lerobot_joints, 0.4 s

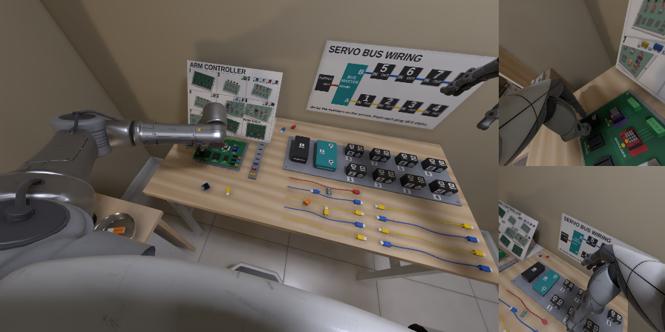R joints 56 94 -43 97 -71 59 -166, 584 -367 389, -5 29 -96, 99 17 0, 104, tips 9 -10 133, 25 112 135, 6 113 135, -11 113 131. L joints 49 55 -70 110 49 -113 156, 572 359 50, 1 3 -100, 4 -100 -3, 6, tips 16 -34 134, 17 -65 136, 7 -47 80, -11 -43 71. Torso joints 754. Base. Head 14 54. Camera 126 17 642, 56 14 -82, 25 -97 0
{"right_j1.pos": 55.6, "right_j2.pos": 93.8, "right_j3.pos": -43.3, "right_j4.pos": 97.1, "right_j5.pos": -70.7, "right_j6.pos": 58.7, "right_j7.pos": -166.2, "right_grip.pos": 100, "right_thumb_x.pos": 8.8, "right_thumb_y.pos": -9.9, "right_thumb_z.pos": 133.1, "right_index_x.pos": 24.9, "right_index_y.pos": 112.3, "right_index_z.pos": 134.9, "right_middle_x.pos": 6.5, "right_middle_y.pos": 112.7, "right_middle_z.pos": 135.3, "right_ring_x.pos": -11.4, "right_ring_y.pos": 113.1, "right_ring_z.pos": 131.3, "left_j1.pos": 48.6, "left_j2.pos": 55.1, "left_j3.pos": -70.2, "left_j4.pos": 110.2, "left_j5.pos": 48.6, "left_j6.pos": -113.2, "left_j7.pos": 155.7, "left_grip.pos": 6, "left_thumb_x.pos": 15.8, "left_thumb_y.pos": -33.7, "left_thumb_z.pos": 134.3, "left_index_x.pos": 16.7, "left_index_y.pos": -64.9, "left_index_z.pos": 135.8, "left_middle_x.pos": 7.0, "left_middle_y.pos": -46.8, "left_middle_z.pos": 80.3, "left_ring_x.pos": -11.2, "left_ring_y.pos": -43.4, "left_ring_z.pos": 71.0, "t1.pos": 753.5, "forward.pos": 0.0, "left.pos": 0.0, "turn_left.pos": 0.0, "pan.pos": 14.3, "tilt.pos": 54.4}

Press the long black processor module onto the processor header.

{"right_j1.pos": 55.6, "right_j2.pos": 93.8, "right_j3.pos": -43.3, "right_j4.pos": 97.0, "right_j5.pos": -70.8, "right_j6.pos": 58.7, "right_j7.pos": -166.2, "right_grip.pos": 100, "right_thumb_x.pos": 8.8, "right_thumb_y.pos": -9.9, "right_thumb_z.pos": 133.1, "right_index_x.pos": 24.9, "right_index_y.pos": 112.2, "right_index_z.pos": 134.9, "right_middle_x.pos": 6.5, "right_middle_y.pos": 112.7, "right_middle_z.pos": 135.4, "right_ring_x.pos": -11.4, "right_ring_y.pos": 113.0, "right_ring_z.pos": 131.4, "left_j1.pos": 48.3, "left_j2.pos": 54.6, "left_j3.pos": -70.6, "left_j4.pos": 109.5, "left_j5.pos": 48.0, "left_j6.pos": -112.6, "left_j7.pos": 155.7, "left_grip.pos": 0, "left_thumb_x.pos": 17.2, "left_thumb_y.pos": -40.6, "left_thumb_z.pos": 134.4, "left_index_x.pos": 18.4, "left_index_y.pos": -55.2, "left_index_z.pos": 135.0, "left_middle_x.pos": 6.9, "left_middle_y.pos": -46.9, "left_middle_z.pos": 80.7, "left_ring_x.pos": -11.2, "left_ring_y.pos": -43.3, "left_ring_z.pos": 71.2, "t1.pos": 753.5, "forward.pos": 0.0, "left.pos": 0.1, "turn_left.pos": 0.0, "pan.pos": 14.4, "tilt.pos": 54.4}
